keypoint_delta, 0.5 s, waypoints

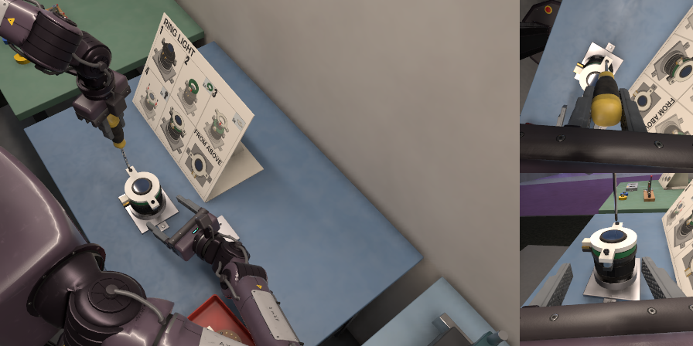R -181 948 478, -74 21 63, 65 0 76, 84. L -286 781 599, 0 100 0, 48 0 88, 28. Base. Camera 1937, 3 85 53, 100 -4 0

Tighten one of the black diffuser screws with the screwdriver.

R500500500 L501500500468500476532501525 B500500500
